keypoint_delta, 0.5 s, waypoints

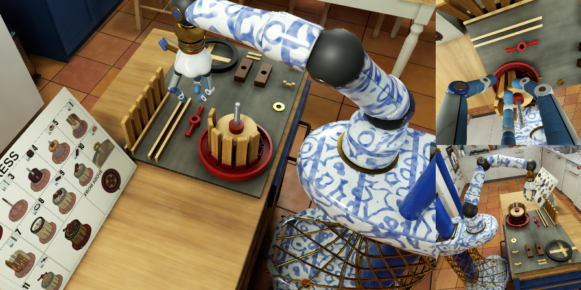R -56 722 728, 2 100 0, 91 -2 40, 26, tips 0 -32 146, 14 8 147, -13 7 147. Base. Camera 938, 0 79 62, 100 0 0

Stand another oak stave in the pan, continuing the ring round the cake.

R436506523531500468458502531t500499499i500500500m500500500
